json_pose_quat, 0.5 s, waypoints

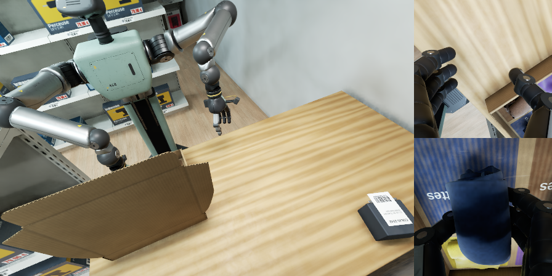R 545 -106 57, 4 0 -100, 0 100 0, 35, tips 0 -27 145, 23 27 147, 0 26 146, -23 26 147. L 519 361 216, 24 4 -97, 78 -60 17, 68, tips 0 44 145, 23 -42 147, 0 -42 147, -23 -42 147. Base. Camera 1072 160 805, -65 14 -74, 34 93 -12
{"right": {"position": [0.545, -0.106, 0.057], "rotation": [0.019, 0.000, 1.000, 0.001], "gripper": 0.035, "thumb": [0.000, -0.027, 0.145], "index": [0.023, 0.027, 0.147], "middle": [0.000, 0.026, 0.146], "ring": [-0.023, 0.026, 0.147]}, "left": {"position": [0.519, 0.361, 0.216], "rotation": [0.036, 0.886, 0.447, 0.117], "gripper": 0.068, "thumb": [0.000, 0.044, 0.145], "index": [0.023, -0.042, 0.147], "middle": [0.000, -0.042, 0.147], "ring": [-0.023, -0.042, 0.147]}, "base": [0.000, 0.000, 0.000]}

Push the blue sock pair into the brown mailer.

{"right": {"position": [0.546, -0.130, 0.032], "rotation": [0.020, -0.001, 1.000, 0.001], "gripper": 0.034, "thumb": [0.000, -0.026, 0.145], "index": [0.023, 0.026, 0.147], "middle": [0.000, 0.025, 0.146]}, "left": {"position": [0.518, 0.361, 0.216], "gripper": 0.069, "thumb": [0.000, 0.043, 0.145], "index": [0.023, -0.043, 0.147], "middle": [0.000, -0.043, 0.147]}}
